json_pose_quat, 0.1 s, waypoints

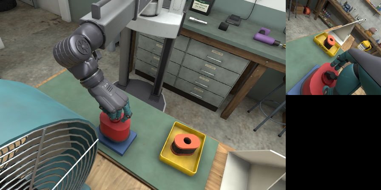R 781 112 155, 0 0 -100, 7 100 0, 52, tips 15 14 122, 23 82 123, 6 81 123, -8 31 78, -18 32 70. Camera 1111 240 610, -70 -10 -71, -28 95 13
{"arm": {"position": [0.781, 0.112, 0.155], "rotation": [0.001, -0.034, -0.999, -0.001], "gripper": 0.052, "thumb": [0.015, 0.014, 0.122], "index": [0.023, 0.082, 0.123], "middle": [0.006, 0.081, 0.123], "ring": [-0.008, 0.031, 0.078], "little": [-0.018, 0.032, 0.070]}}

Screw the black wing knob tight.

{"arm": {"position": [0.780, 0.112, 0.155], "rotation": [0.002, -0.042, -0.999, 0.000], "gripper": 0.040, "thumb": [0.015, 0.018, 0.122], "index": [0.023, 0.075, 0.123], "middle": [0.006, 0.070, 0.123], "little": [-0.018, 0.033, 0.071]}}
